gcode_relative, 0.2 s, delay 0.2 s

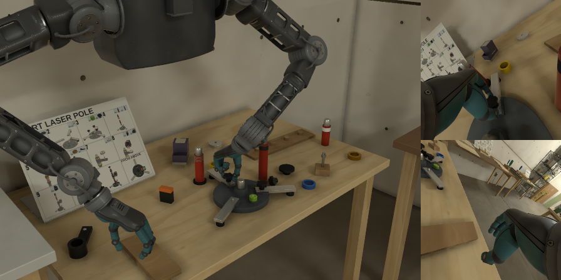R 299 -308 122, 0 0 -100, 75 67 0, 48, tips 15 15 124, 21 78 126, 4 78 125, -12 79 121. L 96 171 50, 0 0 -100, 97 24 0, 18, tips 14 -23 124, 16 -67 126, 7 -44 70, -10 -42 61. Base. Camera 1099 -698 805, -71 56 -42, 63 78 -2

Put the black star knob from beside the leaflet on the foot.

T1 G91 G1 X0.0 Y0.0 Z0.0 A0.0 B0.0 C0.0 S47.9
T2 G91 G1 X0.0 Y0.0 Z0.0 A0.0 B0.0 C0.0 S0.5
T2 M100 (thumb) -2.8 -2.1 0.8
T2 M100 (index) 2.7 1.9 -0.1
